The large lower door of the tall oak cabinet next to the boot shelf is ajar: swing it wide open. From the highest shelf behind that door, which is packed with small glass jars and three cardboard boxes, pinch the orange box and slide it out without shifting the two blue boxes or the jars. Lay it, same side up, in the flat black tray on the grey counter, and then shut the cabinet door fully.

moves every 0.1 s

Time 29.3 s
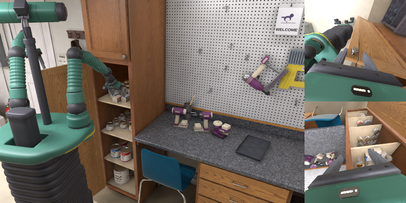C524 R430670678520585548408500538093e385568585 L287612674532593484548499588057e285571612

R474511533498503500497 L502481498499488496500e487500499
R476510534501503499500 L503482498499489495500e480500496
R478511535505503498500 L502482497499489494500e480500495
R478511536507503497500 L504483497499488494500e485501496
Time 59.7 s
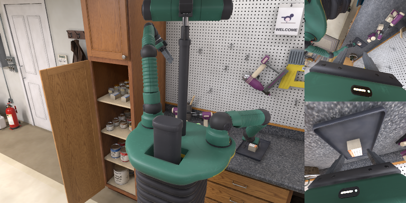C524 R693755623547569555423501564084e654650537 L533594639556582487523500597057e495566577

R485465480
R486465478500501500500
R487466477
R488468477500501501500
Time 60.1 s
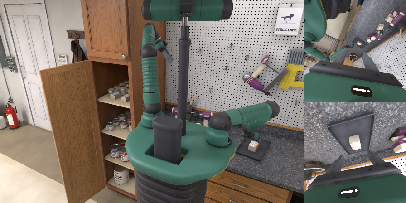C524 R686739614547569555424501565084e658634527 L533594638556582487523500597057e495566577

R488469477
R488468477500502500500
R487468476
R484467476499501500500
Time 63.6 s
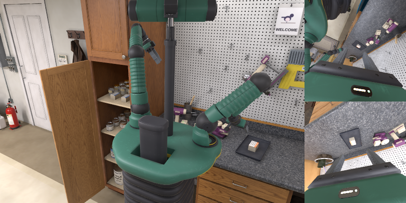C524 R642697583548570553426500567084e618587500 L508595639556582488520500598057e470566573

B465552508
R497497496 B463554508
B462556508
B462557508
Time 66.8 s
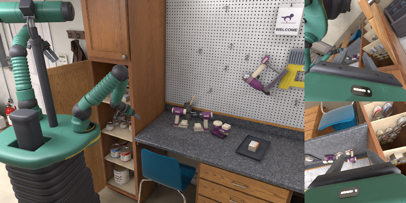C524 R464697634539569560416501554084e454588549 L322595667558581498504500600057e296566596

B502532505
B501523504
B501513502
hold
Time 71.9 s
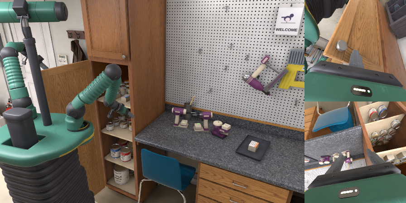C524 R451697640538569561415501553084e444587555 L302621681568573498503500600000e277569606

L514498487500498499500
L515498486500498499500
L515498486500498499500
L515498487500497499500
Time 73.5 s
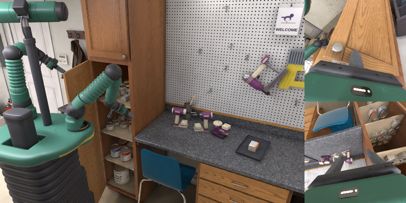C524 R452697640538569561415501553084e444588555 L343621662572567516478500598000e301563575

L531498494501495498500e514503484
L531498496501494499500
L531499497501494499500
L532499498501495498500e499501491
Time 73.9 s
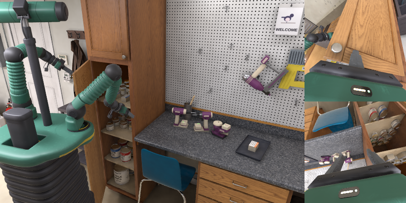C524 R452697640538569561415501553084e444588555 L357621661572566522470500596000e306564568

L531499499501495498500e492500494
L531499500500495498500e493500497
L531498502500495497500
L531498504501494497500
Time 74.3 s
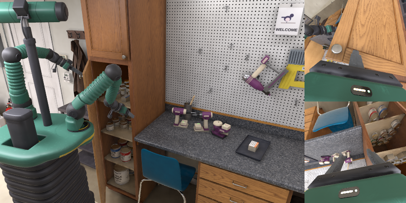C524 R452697640538569561415501553084e444588555 L371621661572564528463501593000e303564567

L531498505501494498500
L531498506501495498500
L530498508502495498500
L529499509502494498500
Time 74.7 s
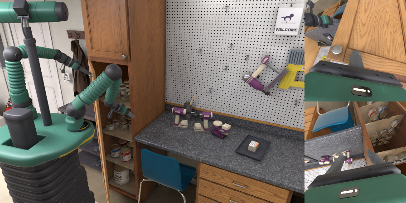C524 R452697640538569561415501553084e444588555 L384621663571562533457500590000e303564571

L528499511501494498500
L528499513501494498500
L527498515501495499500
L527496516502495498500
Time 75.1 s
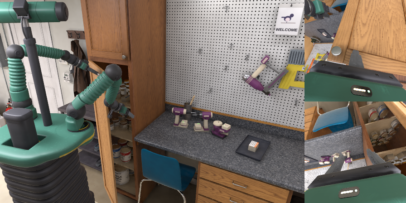C524 R452697640538569561415500553084e444588555 L398622669568561540449500586000e300563583

L526495518502494497500
L526497517502494497500
L525499517502495498500
L525499517502495498500
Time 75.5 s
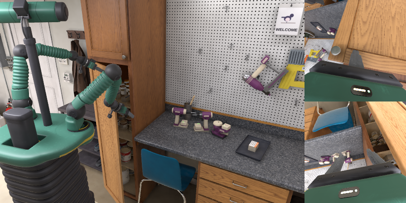C524 R452697640538569561415501553084e444587555 L409621677567558546443500582000e301565598

L522498518501495498500
L519498518501495499500
L516499518502495499500
L514499517502495499500
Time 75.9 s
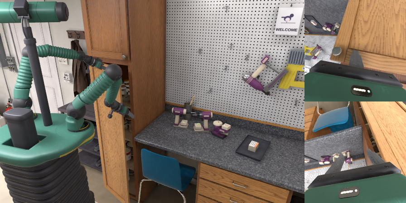C524 R452697640538569561415500553084e444587554 L419621684565556551438501578000e310569604

L512498516502496499500
L509498516502496499500
L507498515501496499500
L507499513501497499500
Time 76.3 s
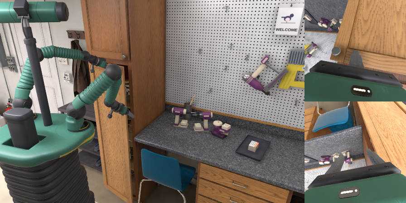C524 R452697640538569561415501553084e444587555 L424621690563555555433500575000e316572608

L506498511501498499500
L506498509501498499500
L505498507501498500500
L503499506501498500500
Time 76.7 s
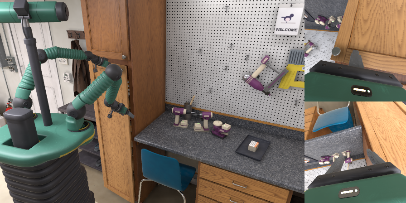C524 R452697640538569561415501553084e444587555 L427621694561554558431500573000e321574610

L502498504501498499500
L501498504
L501498502
L500498502
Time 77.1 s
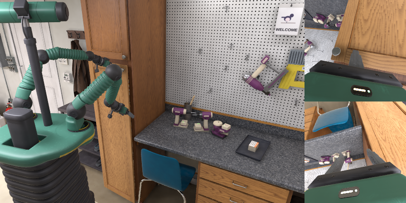C524 R452697640538569561415500553084e444587555 L429621696561553559430500572000e323576611

hold
hold
hold
R498498499
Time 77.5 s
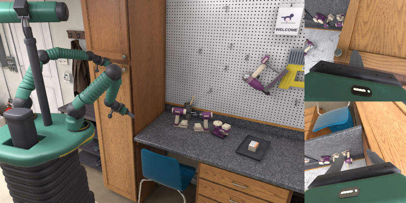C524 R452697640538569561415500553084e444587555 L429621696561553559430500572000e323576611

hold
hold
hold
L496499500
hold
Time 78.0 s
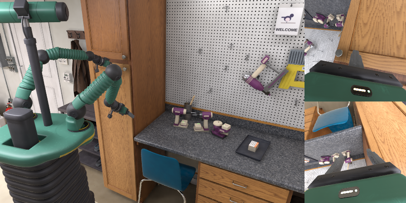C524 R452697640538569561415500553084e444587555 L428621696561553559430500572000e323576612

hold
hold
L496498497
L494497495
L490497492
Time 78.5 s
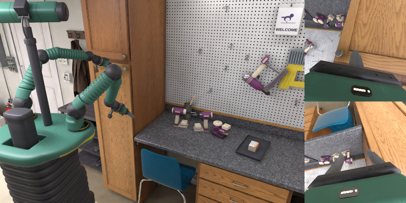C524 R452697640538569561415500553084e444587555 L428621696561553559430500572000e322575611

L486497489
L481497487
L478497485499499500516
L477497484498499502500
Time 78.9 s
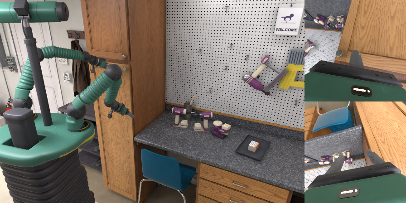C524 R452697640538569561415500553084e444587555 L422621692561553559430500572000e316571605

L477497485497499503538
L476498485495499505500
L476498485494498506534
L476498485494498506500
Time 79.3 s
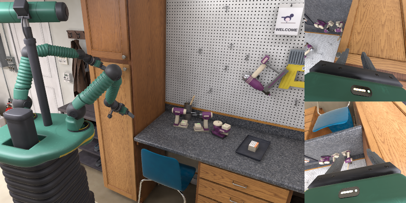C524 R452697640538569561415500553084e444587555 L411620685556560557429500570054e310567600

L476499484493498506534
L476499484493498506500
L476498484494498506526
L479497487495499505500
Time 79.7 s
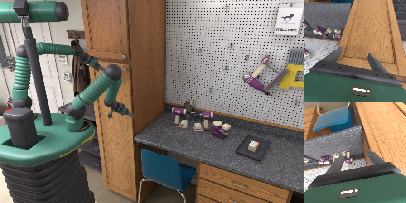C524 R452697640538569561415500553084e444587555 L402620679549569553427500568102e306565595

L482497490495499504508
L487499493496499503500
L491499496498499502500
L495499497
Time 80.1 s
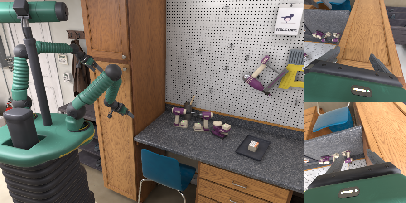C524 R452697640538569561415500553084e444587555 L397620676545573550426500567110e304565593

hold
hold
hold
hold
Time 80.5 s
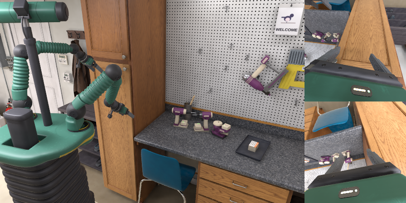C524 R452697640538569561415500553084e444587555 L397620676545574550426500567110e304565593

hold
hold
hold
hold
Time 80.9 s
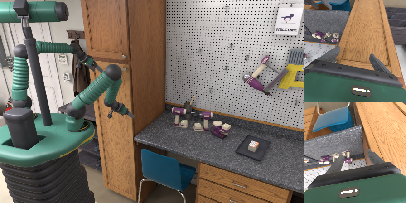C524 R452697640538569561415500553084e444587555 L397620676545574550426500567110e304565593

done
